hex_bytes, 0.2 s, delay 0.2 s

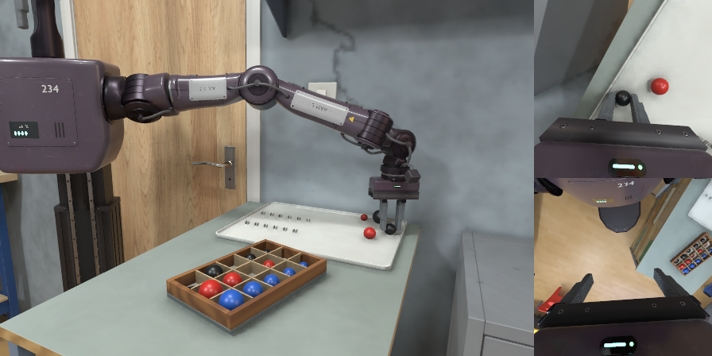R -500 -134 699, 0 100 0, 99 0 10, 110. L 314 307 887, 0 100 0, -100 0 -3, 27. Base. Camera 336, 0 21 98, 100 -1 0

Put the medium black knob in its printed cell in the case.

8008008008008008000007FD7FF7B1800800800FF8800800800
